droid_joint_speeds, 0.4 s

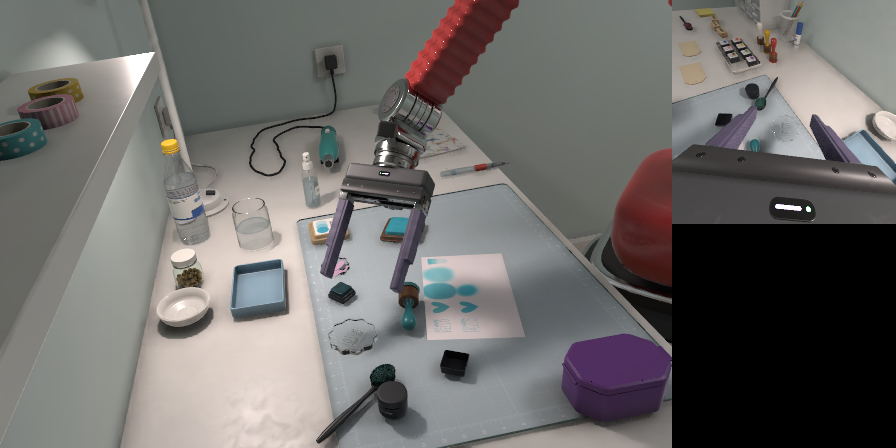R joints -40 36 105 83 42 54, 410 562 109, -11 77 -63, 99 14 -1, 100. Camera -9 1098 598, 56 -66 -50, -80 -59 -12

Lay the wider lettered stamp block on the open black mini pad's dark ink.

[-0.06, 0.28, -0.24, -0.17, -0.11, 0.09, 0.22]
